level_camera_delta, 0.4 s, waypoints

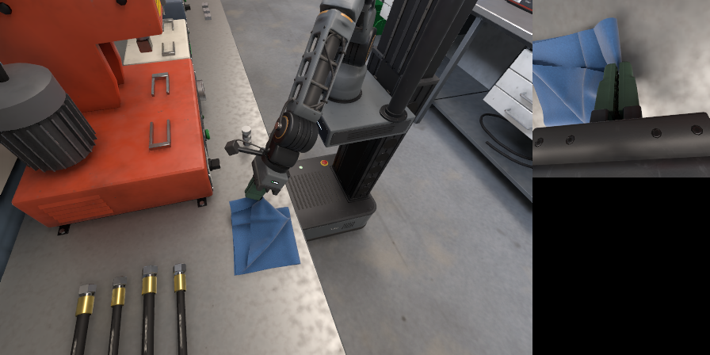R -26 522 342, -47 85 -23, -16 17 97, 2. Camera 578, 1 80 60, 100 -1 0

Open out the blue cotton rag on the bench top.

R487507564484502486502
